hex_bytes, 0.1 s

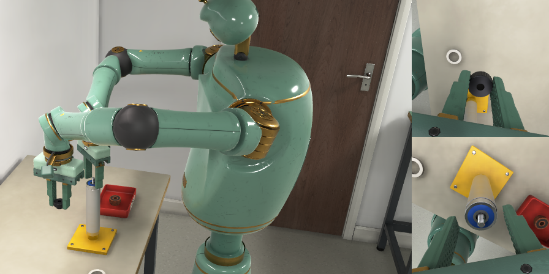R -244 839 1399, 0 100 0, -61 0 79, 54. L -290 784 1186, 0 100 0, -96 0 29, 26. Base. Camera 1056, 4 43 90, 100 -9 0

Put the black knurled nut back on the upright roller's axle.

80280876F800800800820800800800800800800FFF800800800
